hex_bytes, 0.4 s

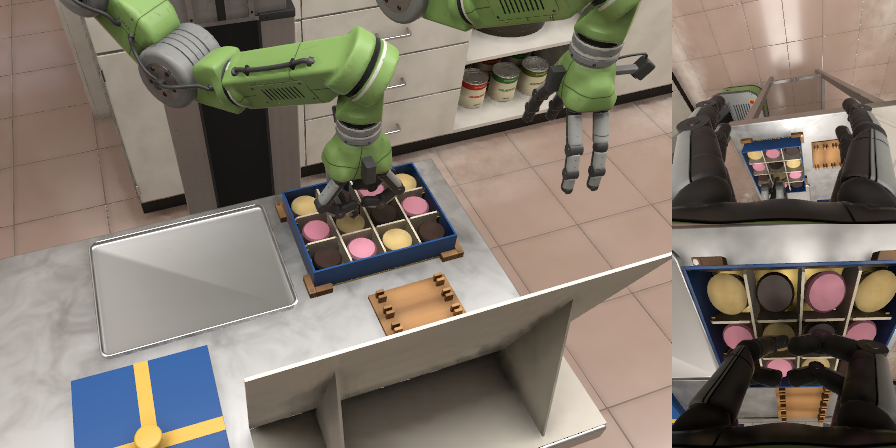R 35 697 652, 0 100 0, 95 0 32, 0, tips 1 -1 147, 18 11 108, -18 11 108, -18 -11 109. L 323 596 684, 0 100 0, 16 0 -99, 126, tips 19 73 147, 18 -74 146, -18 -74 146, -18 74 146. Base. Camera 1630, 1 75 67, 100 -1 0

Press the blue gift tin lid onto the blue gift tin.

7DA784751800800800FFF80280E806800800800800800800800800800800800800800800800000800800800800800800800800800800800800800800800
